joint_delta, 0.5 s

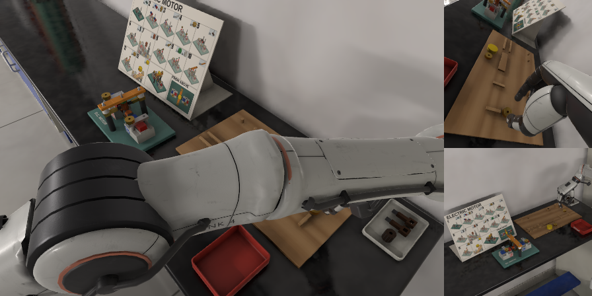R joints 45 54 51 8 101 -138, 634 -379 65, 2 4 -100, 59 81 4, 19, tips 22 38 176, 22 95 178, 9 62 105, -14 57 94, -30 56 84. Torso joints 530. Base. Camera 216 -368 606, 60 33 -73, 47 -88 -1

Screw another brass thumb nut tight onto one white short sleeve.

R500511530524449498501t500499500i499500500m500500501r500500499l501500500 B500500500
